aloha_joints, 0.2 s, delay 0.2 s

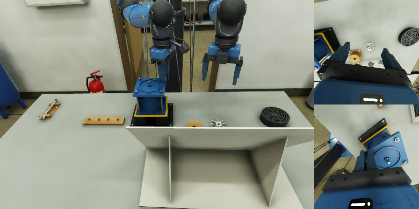R joints -28 7 97 0 -104 144, 428 -28 164, 0 0 -100, 90 -43 0, 9. L joints -7 5 101 0 -105 -13, 459 171 169, 0 0 -100, 34 94 0, 94. Torso joints 840. Camera 1042 -4 525, -78 -7 -63, -5 100 -6
[-0.117, 0.080, 1.754, 0.001, -1.834, -0.228, 1.00, -0.494, 0.118, 1.689, -0.001, -1.810, 2.510, 0.10, 0.840]

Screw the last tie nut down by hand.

[-0.115, 0.080, 1.754, 0.001, -1.834, -0.229, 1.00, -0.491, 0.123, 1.679, 0.000, -1.807, 2.874, 0.07, 0.840]
